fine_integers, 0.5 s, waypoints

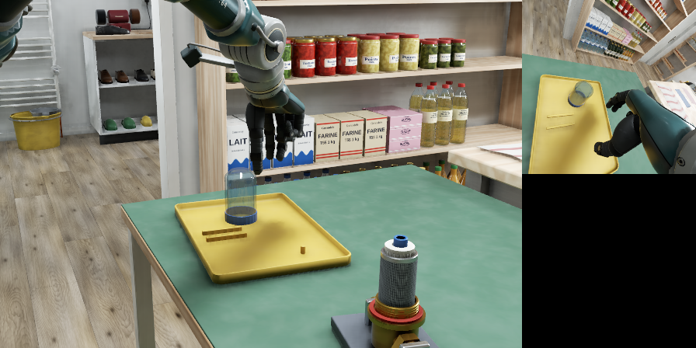R 474 -303 147, -1 0 -100, 84 54 -1, 70, tips 15 4 124, 24 90 126, 6 89 125, -10 40 66, -21 40 59. Base. Camera -122 -1050 411, 59 75 -29, 79 -62 0
47394,-30307,14683,-15105,-27491,75,7011,1463,428,12444,2389,8954,12566,638,8923,12508,-983,3991,6617,-2097,3954,5910,0,0,0

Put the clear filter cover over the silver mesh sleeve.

50170,-19431,11608,-11934,-29073,-60,7066,1457,446,12439,2382,8952,12484,634,8941,12510,-987,3983,6616,-2076,3956,5917,0,3,4
